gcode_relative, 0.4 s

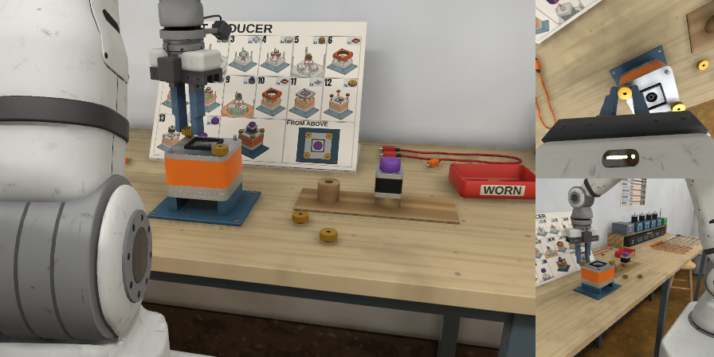R 540 87 122, 0 -1 -100, -35 -94 0, 24. Base. Camera -222 -220 334, 91 21 -35, 22 -97 -1

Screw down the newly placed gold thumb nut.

G91 G1 X-0.8 Y0.0 Z-1.1 A-0.1 B-0.1 C-43.9 S19.5
